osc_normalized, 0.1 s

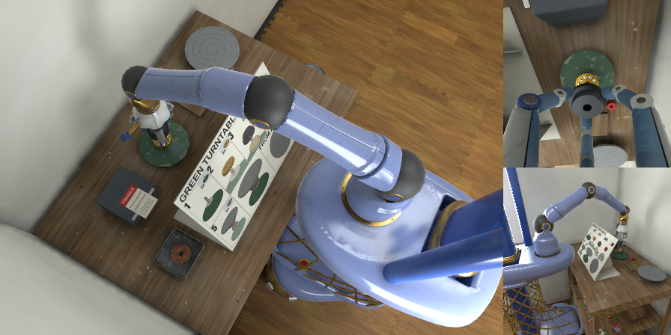R 639 96 123, 0 0 -100, 79 -61 0, 50, tips 0 -32 146, 28 17 146, -30 17 146. Base. Camera 228 406 1231, 12 -29 -95, -88 -48 4

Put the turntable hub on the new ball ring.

[-0.001, -0.003, -0.031, 0.000, 0.000, 0.000, 0.50, 0.000, 0.000, 0.000, 0.000, 0.000, 0.000, 0.000, 0.000, 0.000, 0.000, 0.000, 0.000]
